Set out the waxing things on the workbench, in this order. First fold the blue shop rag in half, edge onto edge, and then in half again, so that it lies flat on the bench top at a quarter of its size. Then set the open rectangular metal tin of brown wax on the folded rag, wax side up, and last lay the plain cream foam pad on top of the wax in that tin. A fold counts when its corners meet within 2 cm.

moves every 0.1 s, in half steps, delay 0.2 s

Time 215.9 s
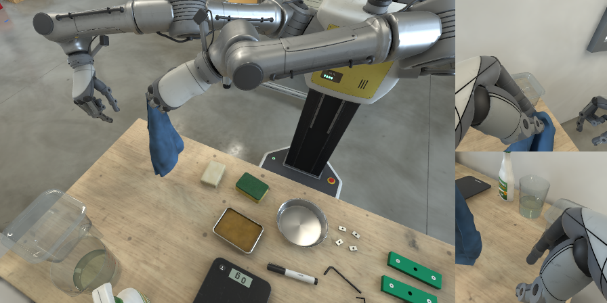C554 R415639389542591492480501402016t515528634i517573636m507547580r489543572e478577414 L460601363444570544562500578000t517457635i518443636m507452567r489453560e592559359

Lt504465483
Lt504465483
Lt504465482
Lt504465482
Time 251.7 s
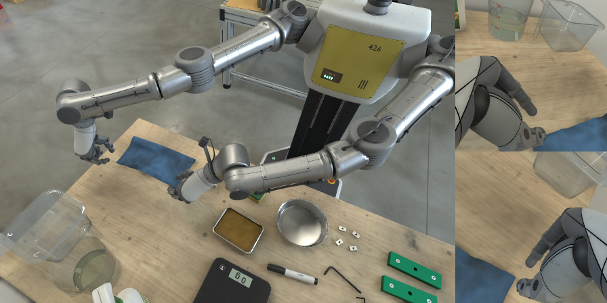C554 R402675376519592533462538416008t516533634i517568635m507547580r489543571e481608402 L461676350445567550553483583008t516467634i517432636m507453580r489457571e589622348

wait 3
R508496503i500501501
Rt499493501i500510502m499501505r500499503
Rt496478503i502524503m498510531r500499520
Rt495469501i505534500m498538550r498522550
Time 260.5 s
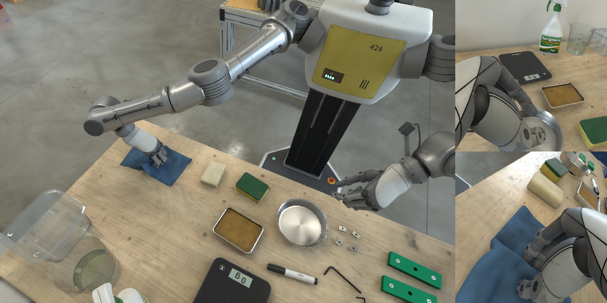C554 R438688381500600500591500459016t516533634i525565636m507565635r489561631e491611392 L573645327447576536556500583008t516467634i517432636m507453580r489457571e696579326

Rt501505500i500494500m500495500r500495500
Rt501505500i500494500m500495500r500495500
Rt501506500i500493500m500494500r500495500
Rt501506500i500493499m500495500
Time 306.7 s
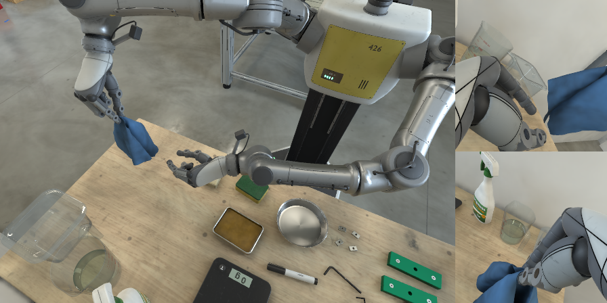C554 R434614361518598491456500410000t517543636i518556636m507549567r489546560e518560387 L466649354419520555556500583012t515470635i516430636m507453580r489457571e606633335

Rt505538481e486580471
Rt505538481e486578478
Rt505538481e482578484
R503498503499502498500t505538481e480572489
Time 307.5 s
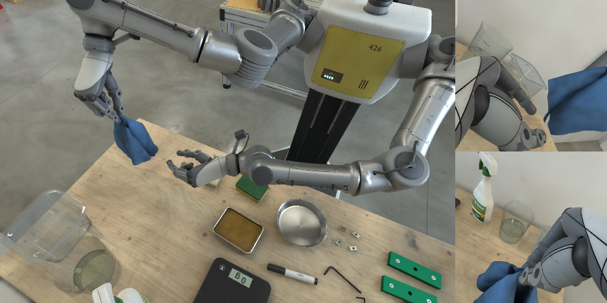C554 R434614361518598491453501412000t517543636i518557636m507549567r489546560e515585378 L466649353419520555556500583012t515470635i516430636m507453580r489457571e606633335

R507498517502532495500t505538481
R507498517503534497500t505538481
R510498518503536497500t505539481
R511498519502536495500t505539481
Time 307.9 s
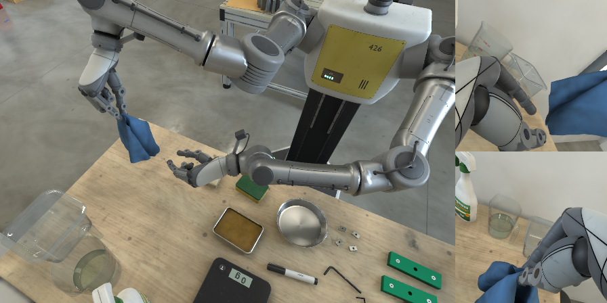C554 R435614364519597487434502425000t517543636i518556636m507549567r489546560e520587375 L466649354419520555556500583012t515470635i516430636m507453580r489457571e606633335

R512496517502536495500t505539481
R509496516503536497500t505539481
R511498515503536497500t505539481
R513498516503534497500t505539481e522514491
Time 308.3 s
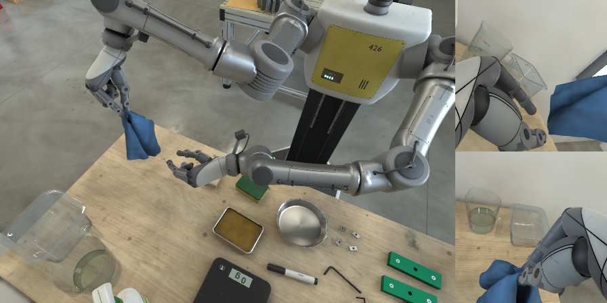C554 R436614367518597483419505442000t517543636i518556636m507549567r489546560e524589374 L466649354419520555556500583012t515470635i516430636m507453580r489457571e606633336

R513496514503534497500t505539481e527510491
R513496516503536497500t505539481e525514492
R514498513503536497500t505539481
R514498513502536495500t505539481
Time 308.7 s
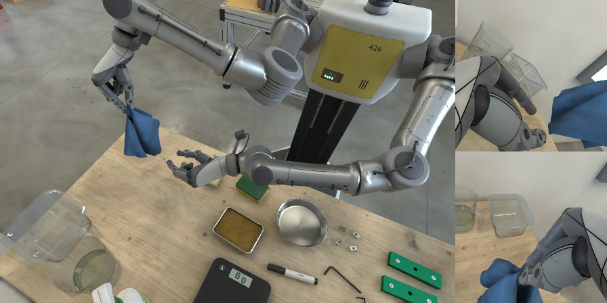C554 R438614370516597480407509465000t517543636i518556636m507549567r489546560e529592372 L466649353419520555556500583012t515470635i516430636m507453580r489457571e606633335

R516498513502534495500t505539481
R516498513503534497500t505539481
R516498513503536497500t505539481
R517498514503536497500t505539481
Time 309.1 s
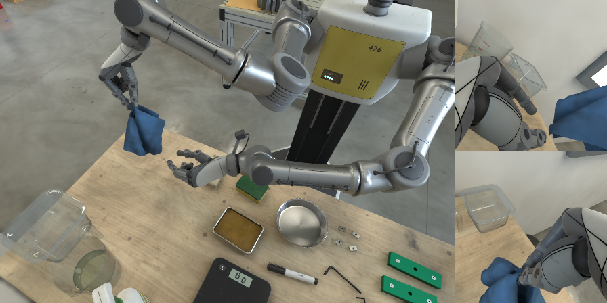C554 R440614372514596477401512490000t517543636i518556636m507549567r489546560e534595370 L466649353419520555556500583012t515470635i516430636m507453580r489457571e606633335

R518496512502534495500t505539481
R517496510502534495500t505539481e507528497
R517498510503530497500t505539481e496540500 Le494494502
R514500507501524497500t505539481e491544499
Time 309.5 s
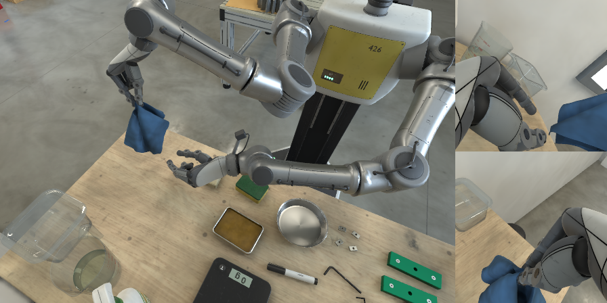C554 R443614375511596475402515516000t517543636i518556636m507549567r489546560e537599369 L466649354419520555556500583012t515470635i516430636m507453580r489457571e606633335

R511498506501516497500t505539481e489532500
R509498505501510497500t505539481e490522502 Le498498501
Rt505539481
R503496501500502500500t505539481
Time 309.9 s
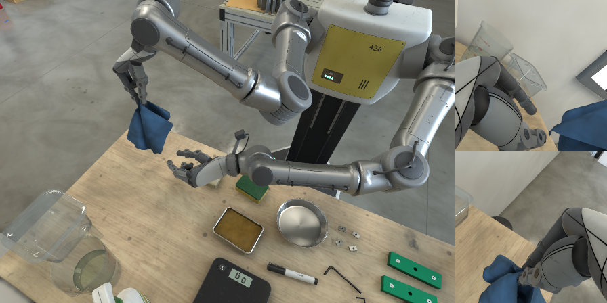C554 R445614376508596475408517535000t517543636i518556636m507549567r489546560e536607369 L466649354419520555556500583012t515470635i516430636m507453580r489457571e606633336

Rt505539481
Rt505539481
Rt505539481
Rt505539481
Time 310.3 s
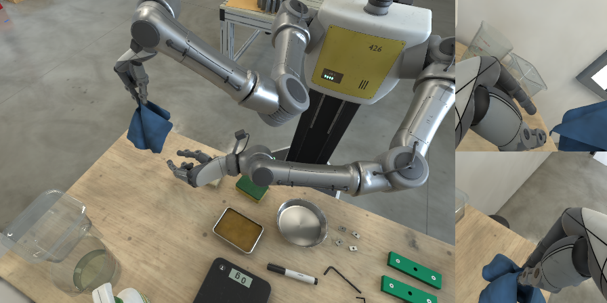C554 R446614376508596475408517536000t517543636i518556636m507549567r489546560e536607369 L466649354419520555556500583012t515470635i516430636m507453580r489457571e606633336

Rt505539481
Rt505539481
Rt505539481
Rt505539481
Rt505539481
Rt505539481
Rt505539481
Rt505539481
Rt505539481
Rt505539481
Rt505539481
Rt505539481
Rt505539481
Rt505539481
Rt505539481
Rt505539481
Rt505539481
Rt505539481
Rt505539481
Rt505539481
Rt505539481
Rt505539481
Rt505539481 Lt500499500i500501500
Rt505539481 L497498503498500501500t500501500i500499500
Rt505539481 L487500506493502503500
Rt505539481 L476500510488504507500
R503498503t505539481 L467502514484504509500
Rt505539481 L462504518486504508500
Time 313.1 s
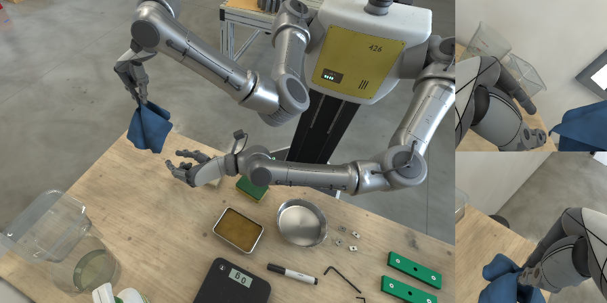C554 R446614376508596475408517536000t517543636i518556636m507549567r489546560e536607369 L464649354419521555557504582013t515470635i517429636m507453580r489457571e603632338

Rt505539481 L462504523492502506500
Rt505539481 L465504524
Rt505539481 L471506523
Rt505539481 L479504518
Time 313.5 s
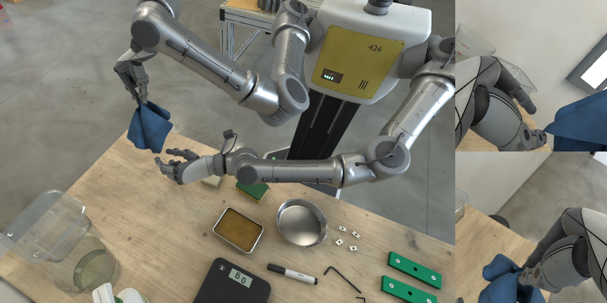C554 R446614377508596475408517536000t517543636i518556636m507549567r489546560e536607369 L455650358420521556559513579013t515471635i517429636m507453580r489457571e594631345

Rt505539481 L487502514
Rt505539481 L495500509
Rt505539481 L502498504
Rt505539481 L503498503
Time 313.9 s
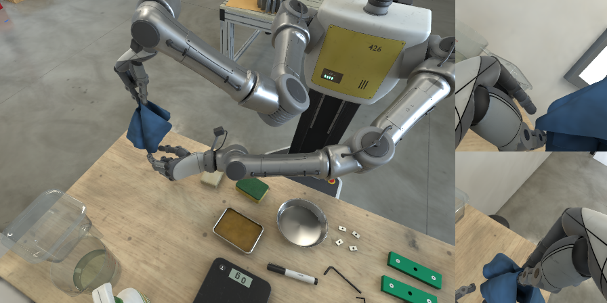C554 R446614377508596475408517536000t517543636i518556636m507549567r489546560e536607369 L450652361420521556559513580013t515471635i517429636m507453580r489457571e590630349

Rt505539481 Lt501497500i500501500
Rt505539481 Lt501494500i500505500
Rt505539481 Lt501493500i500506500
Rt505539481 Lt501493500i500506500
Rt505539481 Lt501494500i501506500
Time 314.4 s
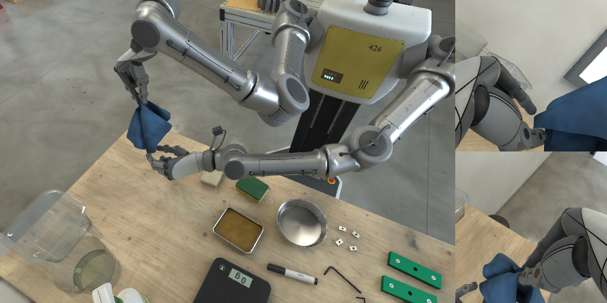C554 R446614377508596475408517536000t517543636i518556636m507549567r489546560e536607369 L450652361420521556559513580008t516466635i517432636m507453580r489457571e590630350

Rt505539481 Lt501494500i501506500
Rt505539481 Lt501494500i501506500
Rt505539481 Lt501494500i501506500
Rt505539481 Lt501494499i501506499
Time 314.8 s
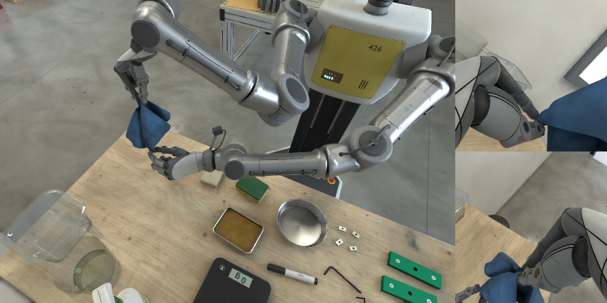C554 R446614377508596475408517536000t517543636i518556636m507549567r489546560e536607369 L450652361420521556559513580000t517459635i517439636m507453580r489457571e590630350

Rt505539481 Lt501493499i501507498
Rt505539481 Lt501490497i501509497
Rt505539481 Lt503478491i504522491m500500497r500499498
Rt505539481 Lt504467484i506534483r500500497
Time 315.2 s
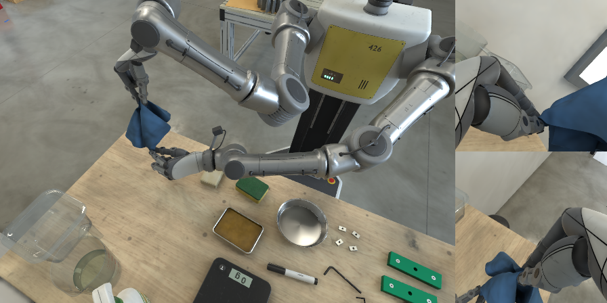C554 R446614377508596475408517536000t517543636i518556636m507549567r489546560e536607369 L450652361420521556559513580000t517456636i518442636m507453580r489457571e590630350

Rt505539481 Lt505464482i508536481m500500496r500500497
Rt505539481 Lt505463482i507535481m500500497r500500497
Rt505539481 L505496507498500501500t504465482m500500497r500500497
Rt505539481 Lt504465482m500500497r500500497
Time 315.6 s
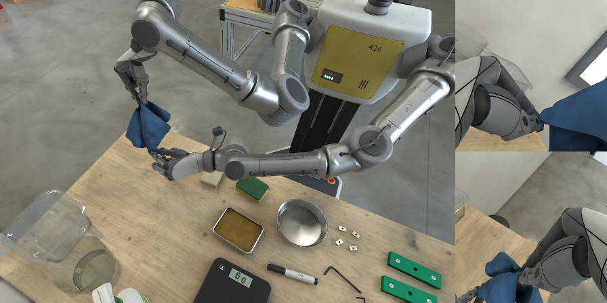C554 R446614376508596475408517536000t517543636i518556636m507549567r489546560e536607369 L450652360420521556559513580000t518454635i518442636m507453576r489457568e590630349

Rt505539481 Lt504465482m500500497r500499497
R504496500t505539481 Lt504465482m500500497r500499497
Rt505539481 Lt504465482m500500497r500499497
Rt505539481 Lt504465482m500500497
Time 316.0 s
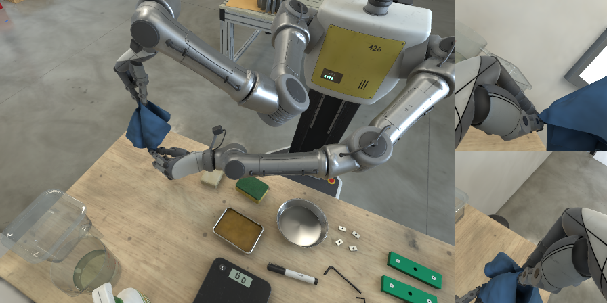C554 R446614377508596474408517536000t517543636i518556636m507549567r489546560e536607369 L450652361420522555559513580000t518454635i518443636m507453572r489456563e590631349

Rt505539481 Lt504465482m500499497r500499498
Rt505539481 L503498503t504465482
Rt505539481 Lt504465482m500499499r500498499
Rt505539481 Lt504465482
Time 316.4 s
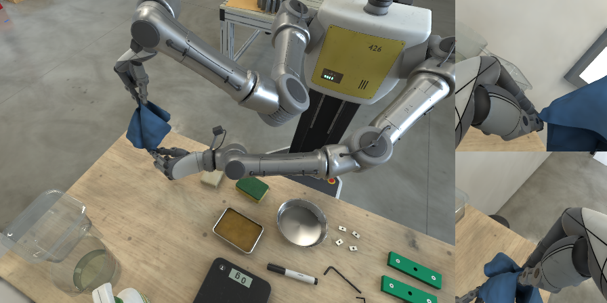C554 R446614376508596475408517536000t517543636i518556636m507549567r489546560e536607369 L450652361420521555559513580000t518454635i518443636m507452568r489454561e590631349

Rt505539481 Lt504465482
Rt505539481 Lt504465482
Rt505539481 Lt504465482
Rt505539481 Lt504465482
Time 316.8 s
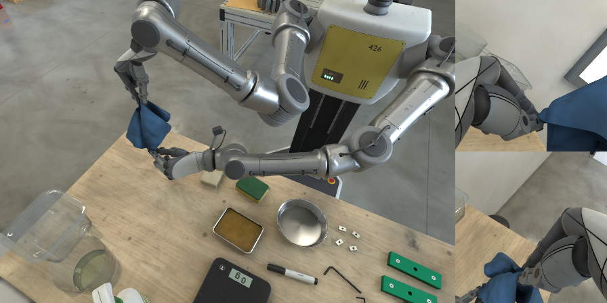C554 R446614376508596475408517536000t517543636i518556636m507549567r489546560e536607369 L450652361420521556559513580000t518454635i518443636m507452568r489453560e590631349

Rt505539481 Lt504465482
Rt505539481 Lt504465482
Rt505539481 Lt504465482
Rt505539481 Lt504465482
Rt505539481 Lt504465482
Rt505539481 Lt504465482
Rt505539481 Lt504465482
Rt505539481 Lt504465482
Rt505539481 Lt504465482
Rt505539481 Lt504465482
Rt505539481 Lt504465482
Rt505539481 Lt504465482
Rt505539481 Lt504465482
Rt505539481 Lt504465482
Rt505539481 Lt504465482
Rt505539481 Lt504465482
Rt505539481 Lt504465482
Rt505539481 Lt504465482
Rt505539481 Lt504465482
Rt505539481 Lt504465482
Rt505539481 Lt504465482
Rt505539481 Lt504465482
Rt505539481 Lt504465482
Rt505539481 Lt504465482
Rt505539481 Lt504465482
Rt505539481 Lt504465482
Rt505539481 Lt504465482
Rt505539481 Lt504465482
Rt505539481 Lt504465482
Rt505539481 Lt504465482
Rt505539481 Lt504465482
Rt505539481 Lt504465482
Rt505539481 Lt504465482
Rt505539481 Lt504465482
Rt505539481 Lt504465482
Rt505539481 Lt504465482
Rt505539481 Lt504465482
Rt505539481 Lt504465482
Rt505539481 Lt504465482
Rt505539481 Lt504465482
Rt505539481 Lt504465482
Rt505539481 Lt504465482
Rt505539481 Lt504465482
Rt505539481 Lt504465482
Rt505539481 Lt504465482
Rt505539481 Lt504465482
Rt505539481 Lt504465482
Rt505539481 Lt504465482
Rt505539481 Lt504465482
Rt505539481 Lt504465482
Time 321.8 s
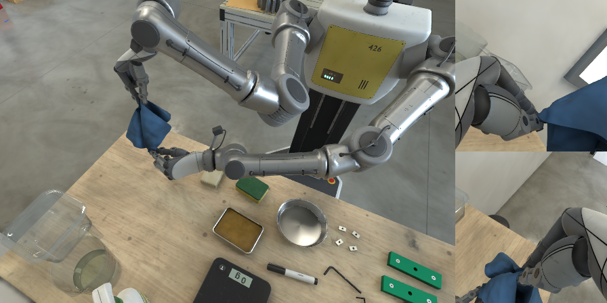C554 R446614376508596475408517536000t517542636i518556636m507549567r489546560e536607369 L450652361420522555559513580000t518454635i518443636m507452568r489453560e590631349

Rt505539481 Lt504465482
Rt505539481 Lt504465482
Rt505539481 Lt504465482
Rt505539481 Lt504465482
Rt505539481 Lt504465482
Rt505539481 Lt504465482
Rt505539481 Lt504465482
Rt505539481 Lt504465482
Rt505539481 Lt504465482
Rt505539481 Lt504465482
Rt505539481 Lt504465482
Rt505539481 Lt504465482
Rt505539481 Lt504465482
Rt505539481 Lt504465482
Rt505539481 Lt504465482
Rt505539481 Lt504465482
Rt505539481 Lt504465482
Rt505539481 Lt504465482
Rt505539481 Lt504465482
Rt505539481 Lt504465482
Rt505539481 Lt504465482
Rt505539481 Lt504465482
Rt505539481 Lt504465482
Rt505539481 Lt504465482
Rt505539481 Lt504465482
Rt505539481 Lt504465482
Rt505539481 Lt504465482
Rt505539481 Lt504465482
Rt505539481 Lt504465482
Rt505539481 Lt504465482
Rt505539481 Lt504465482
Rt505539481 Lt504465482
Rt505539481 Lt504465482
Rt505539481 Lt504465482
Rt505539481 Lt504465482
Rt505539481 Lt504465482
Rt505539481 Lt504465482
Rt505539481 Lt504465482
Rt505539481 Lt504465482
Rt505539481 Lt504465482
Rt505539481 Lt504465482
Rt505539481 Lt504465482
Rt505539481 Lt504465482
Rt505539481 Lt504465482
Rt505539481 Lt504465482
Rt505539481 Lt504465482
Rt505539481 Lt504465482
Rt505539481 Lt504465482
Rt505539481 Lt504465482
Rt505539481 Lt504465482
Rt505539481 Lt504465482
Rt505539481 Lt504465482
Rt505539481 Lt504465482
Rt505539481 Lt504465482
Rt505539481 Lt504465482
Rt505539481 Lt504465482
Rt505539481 Lt504465482
Rt505539481 Lt504465482
Rt505539481 Lt504465482
Rt505539481 Lt504465482
Rt505539481 Lt504465482
Rt505539481 Lt504465482
Rt505539481 Lt504465482
Rt505539481 Lt504465482
Rt505539481 Lt504465482
Rt505539481 Lt504465482
Rt505539481 Lt504465482
Rt505539481 Lt504465482
Rt505539481 Lt504465482
Rt505539481 Lt504465482
Rt505539481 Lt504465482
Rt505539481 Lt504465482
Rt505539481 Lt504465482
Rt505539481 Lt504465482
Rt505539481 Lt504465482
Rt505539481 Lt504465482
Rt505539481 Lt504465482
Rt505539481 Lt504465482
Rt505539481 Lt504465482
Rt505539481 Lt504465482
Rt505539481 Lt504465482
Rt505539481 Lt504465482
Rt505539481 Lt504465482
Rt505539481 Lt504465482
Rt505539481 Lt504465482
Rt505539481 Lt504465482
Rt505539481 Lt504465482
Rt505539481 Lt504465482
Rt505539481 Lt504465482
Rt505539481 Lt504465482
Rt505539481 Lt504465482
Rt505539481 Lt504465482
Rt505539481 Lt504465482
Rt505539481 Lt504465482
Rt505539481 Lt504465482
Rt505539481 Lt504465482
Rt505539481 Lt504465482
Rt505539481 Lt504465482
Rt505539481i507465481 Lt504465482
Rt505539481 Lt504465482
Rt505539481 Lt504465482
Rt505539481 Lt504465482
Rt505539481 Lt504465482
Rt505539481 Lt504465482
Rt505539481 Lt504465482
Rt505539481 Lt504465482
Rt505539481 Lt504465482
Rt505539481 Lt504465482
Rt505539481 Lt504465482
Rt505539481 Lt504465482
Rt505539481 Lt504465482
Rt505539481 Lt504465482
Rt505539481 Lt504465482
Rt505539481 Lt504465482
Rt505539481 Lt504465482
Rt505539481 Lt504465482
Rt505539481 Lt504465482
Rt505539481 Lt504465482
Rt505539481 Lt504465482
Rt505539481 Lt504465482
Rt505539481 Lt504465482
Rt505539481 Lt504465482
Rt505539481 Lt504465482
Rt505539481 Lt504465482
Rt505539481 Lt504465482
Rt505539481 Lt504465482
Rt505539481 Lt504465482
Rt505539481 Lt504465482
Rt505539481 Lt504465482
R501498502498498501500t505539481 L505496502t504465482
R494500502498490501500t505539481 L504494500t504465482
R488504503496482502500t505539481 L506490499497498499500t504465482
R483506501492476501500t505539481 L506486499497498497500t504465482
R478508501490472502500t505539481 L507484497496498495500t504465482
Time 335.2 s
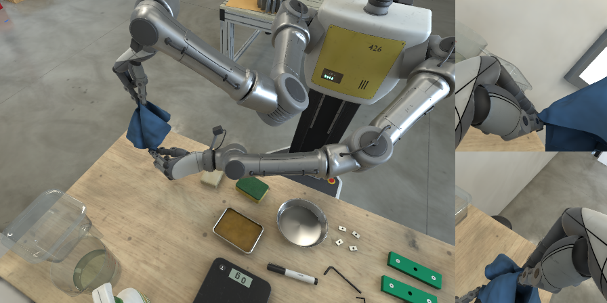C554 R444615376510596474406517529000t517542636i518556636m507549567r489546560e535606369 L450651361419522555558514580000t518454635i518443636m507452568r489453560e590630349

R474508500490468502500t505539481 L507482497496498495500t504465482
R472510501490464502500t505539481 L507482497496498495500t504465482
R472510501488464503500t505539481 L507482497496500495500t504465482e498478496
R472510501488464503500t505539481 L507482497496500495500t504465482e498478496
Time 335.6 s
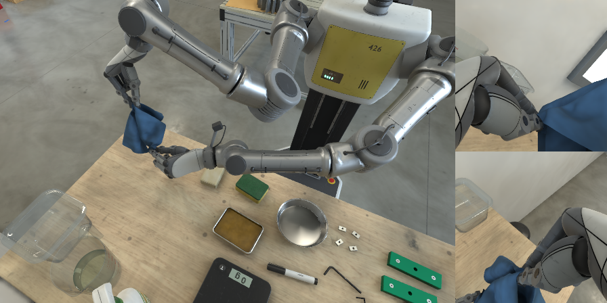C554 R438617376516594470402518506000t517542636i518556636m507549567r489546560e528604371 L451648359419526553558514581000t518454635i518443636m507452568r489453560e591627347

R473508498488464503500t505539481 L507480497494498496500t504465482e496474495
R474510496488464503500t505539481 L508480499t504465482e498470494
R474510496488466503500t505539481 L508480499496498495500t504465482
R476510495488466503500t505539481 L508478499496498495500t504465482
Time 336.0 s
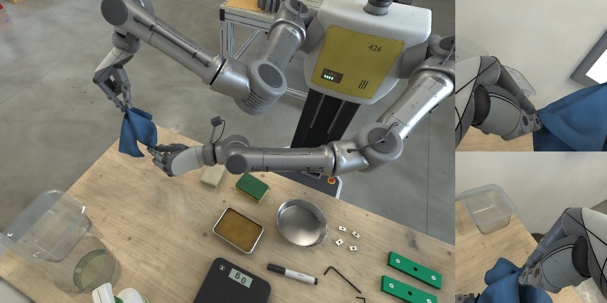C554 R433620375522592468403516482000t517542636i518556636m507549567r489546560e522601373 L451645358420530552557515580000t518454635i518443636m507452568r489453560e591624346

R478508494490464502500t505539481 L508470494494498496500t504465482
R480508493490464502500t505539481 L509462492494498496500t504465482
R483508492488466503500t505539481 L511454491495498493500t504465482
R483508492488466503500t505539481 L511452491495498493500t504465482
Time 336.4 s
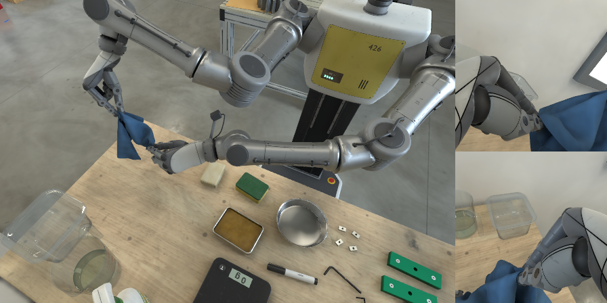C554 R427622373530590469412513453000t517542636i518556636m507549567r489546560e510598379 L452639356420535549557516581000t518454635i518443636m507452568r489453560e592616344

R485508489488464503500t505539481 L511448489493498494500t504465482
R485508489488464503500t505539481 L509448492493500494500t504465482
R485508489488464503500t505539481 L509448492495498493500t504465482
R486506488490466502500t505539481 L509450492496498495500t504465482
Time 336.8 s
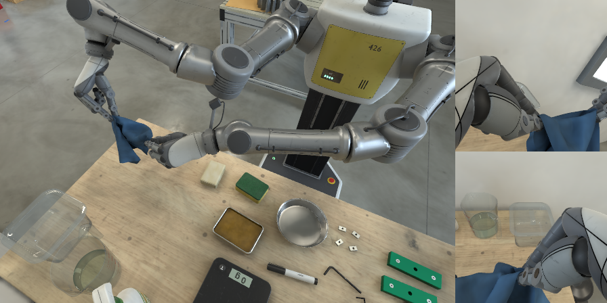C554 R423625371536588470427507432000t517543636i518556636m507549567r489546560e501596384 L453629353421541546556517581000t518454635i518443636m507452568r489453560e592603343

R489506489492472501500t505539481 L509460496496500495500t504465482
R492504491492478501500t505539481e471494528 L509466496497500497500t504465482
R495502493494484501500t505539481 L511474500497498497500t504465482
R500498496496490502500t505539481 L510484502t504465482
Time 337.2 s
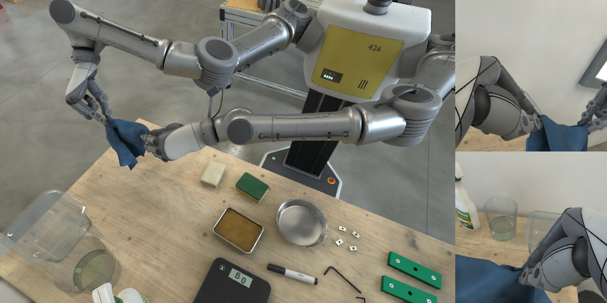C554 R420626369541587473442502418000t517543636i518556636m507549567r489546560e495596389 L453621351422544545556517581000t518454635i518443636m507452568r489453560e592593344

R502498499498496501500t505539481 Lt504465482
Rt505539481 L509498505t504465482
Rt505539481 Lt504465482
Rt505539481 Lt504465482
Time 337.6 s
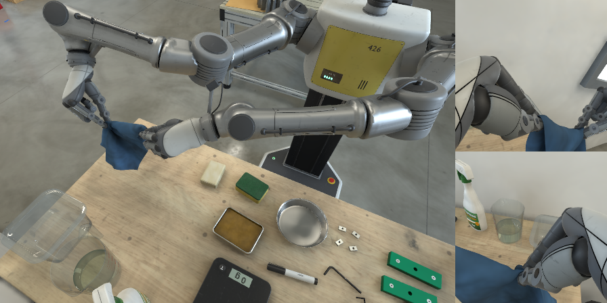C554 R419627368543587474448500415000t517543636i518556636m507549567r489546560e492594392 L453619350422546543556517581000t518454635i518443636m507452568r489453560e592589344

Rt505539481 Lt504465482
Rt505539481 Lt504465482
Rt505539481 Lt504465482
Rt505539481 Lt504465482
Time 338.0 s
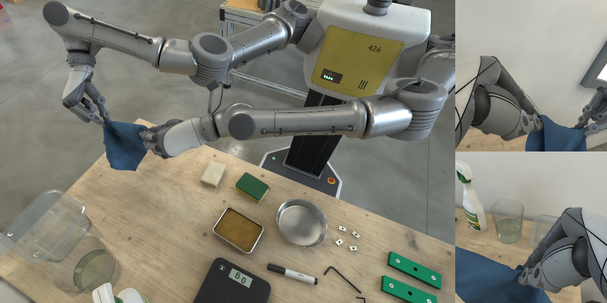C554 R419627368543587474448500415000t517543636i518556636m507549567r489546560e492595392 L453619351422546543556517581000t518454635i518443636m507452568r489453560e592589344

Rt505539481 Lt504465482
Rt505539481 Lt504465482
Rt505539481 Lt504465482
Rt505539481 Lt504465482
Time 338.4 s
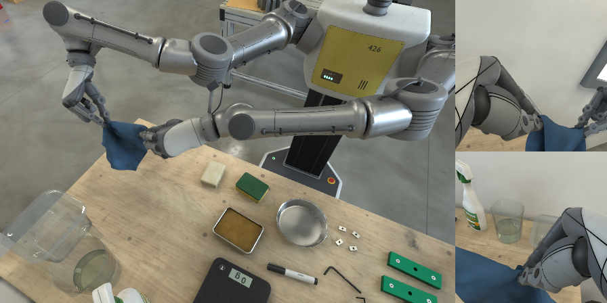C554 R419627368543587474448500415000t517543636i518556636m507549567r489546560e492595392 L453619351422546544556517581000t518454635i518443636m507452568r489453560e592589344

Rt505539481 Lt504465482
Rt505539481 Lt504465482
Rt505539481 Lt504465482
Rt505539481 Lt504465482
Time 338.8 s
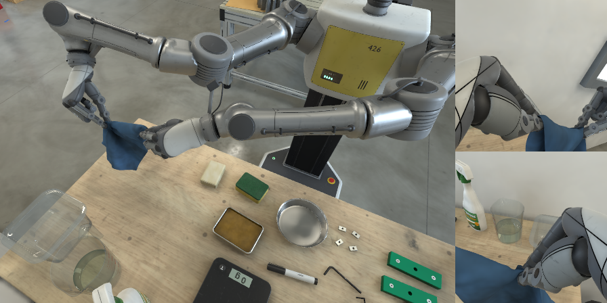C554 R419627368543587474448500415000t517543636i518556636m507549567r489546560e492595392 L453619351422546544556517581000t518454635i518443636m507452568r489453560e592589344

Rt505539481 Lt504465482
Rt505539481 Lt504465482
Rt505539481 Lt504465482
Rt505539481 Lt504465482
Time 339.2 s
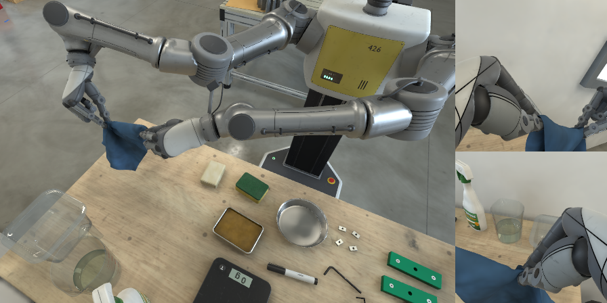C554 R419627368543587474448500415000t517543636i518556636m507549567r489546560e492595392 L453619351422546544556517581000t518454635i518443636m507452568r489453560e592589344

Rt505539481 Lt504465482
Rt505539481 Lt504465482
Rt505539481 Lt504465482
Rt505539481 Lt504465482
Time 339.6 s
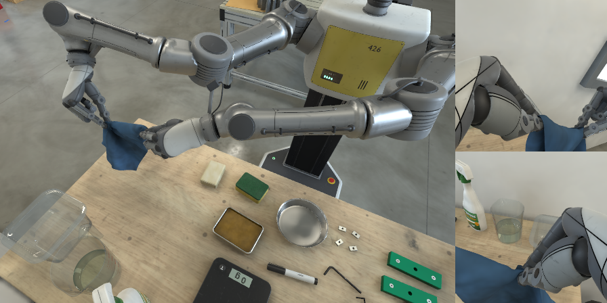C554 R419627368543587474448500415000t517543636i518556636m507549567r489546560e492595392 L453619351422546544556517581000t518454635i518443636m507452568r489453560e592589344

Rt505539481 Lt504465482
Rt505539481 Lt504465482
Rt505539481 Lt504465482
Rt505539481 Lt504465482
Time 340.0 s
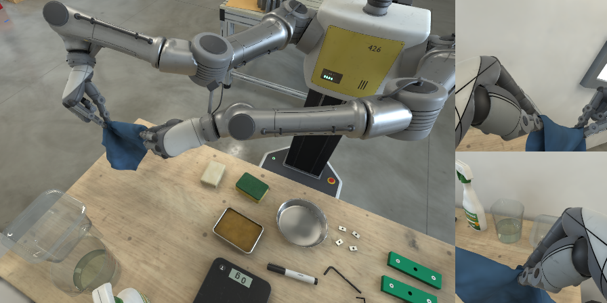C554 R419627368543587474448500415000t517543636i518556636m507549567r489546560e492595392 L453619351422546544556517581000t518454635i518443636m507452568r489453560e592589344

Rt505539481 Lt504465482
Rt505539481 Lt504465482
Rt505539481 Lt504465482
Rt505539481 Lt504465482
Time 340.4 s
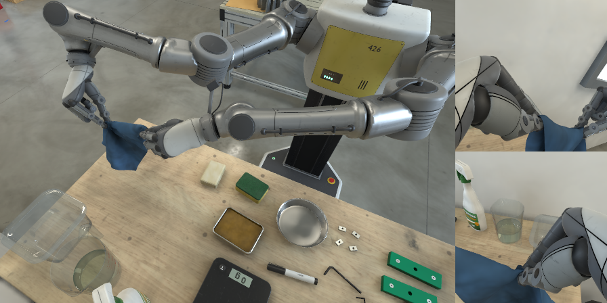C554 R419627368543587474448500415000t517543636i518556636m507549567r489546560e492595392 L453619351422546544556517581000t518454635i518443636m507452568r489453560e592589344

Rt505539481 Lt504465482
Rt505539481 Lt504465482
Rt505539481 Lt504465482
Rt505539481 Lt504465482
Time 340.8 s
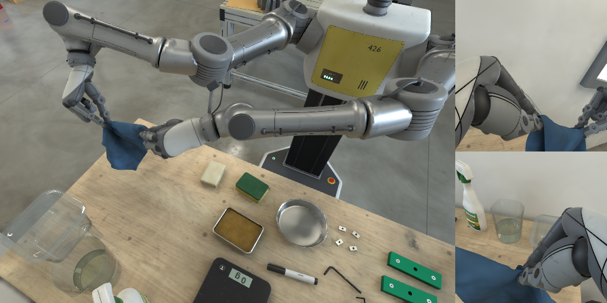C554 R419627368543587474448500415000t517543636i518556636m507549567r489546560e492595392 L453619351422546544556517581000t518454635i518443636m507452568r489453560e592589344

Rt505539481 Lt504465482
Rt505539481 Lt504465482
R512498497497498497500t505539481 L506486504t504465482
R523498492495498493500t505539481 L507468506501500502500t504465482
R534498488493496488500t505539481e507494495 L507448506502502504500t504465482
R542498482491494484500t505539481e511482495 L507434506502502506500t504465482
